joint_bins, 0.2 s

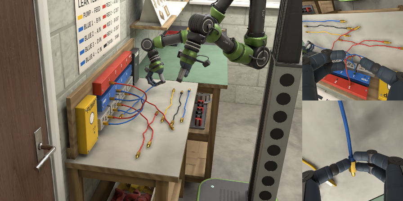R joints -7 24 51 22 -105 37, 536 -129 898, 5 -3 -100, 87 -49 6, 5, tips 0 -11 126, 12 10 130, -12 11 130. L joints 43 -13 137 -2 -99 -135, 333 379 1139, 23 -37 -90, 16 93 -34, 24, tips 0 22 130, 12 -20 131, -12 -20 131. Torso joints 836. Base. Camera 192 1701 1614, 18 -90 -40, -98 -20 2

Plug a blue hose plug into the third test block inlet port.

128 114 155 129 116 133 0 128 128 128 128 128 128 128 128 128 107 120 126 117 137 148 50 128 128 128 128 128 128 128 128 128 128 128 128 128
